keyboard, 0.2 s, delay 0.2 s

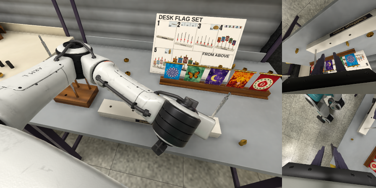R 425 217 -23, -1 100 0, -8 0 100, 38. L 165 376 259, 42 71 57, -81 0 59, 36. Base. Head 25 48. Camera 485, 0 74 67, 100 0 0

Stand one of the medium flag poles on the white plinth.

L> a29 r7 w25 e1
